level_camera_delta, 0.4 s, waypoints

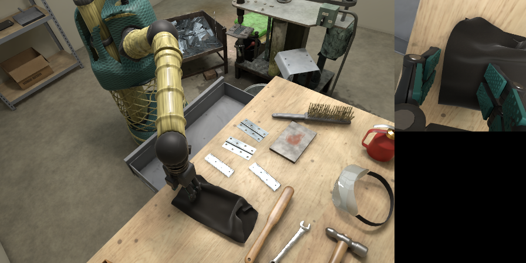R -132 741 369, 0 100 1, 82 1 -57, 63. Camera 1673, -10 77 63, 99 13 0

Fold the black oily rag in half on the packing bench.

R500518502
